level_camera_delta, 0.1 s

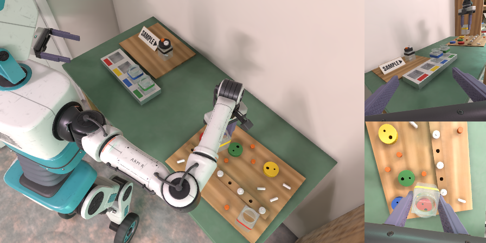R 133 865 481, 1 100 0, -89 0 -46, 55. L -489 878 940, 97 21 -10, -10 0 -100, 128. Base. Camera 996, 0 84 54, 100 0 0

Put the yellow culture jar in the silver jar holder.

R464494534500495501494 B500500500
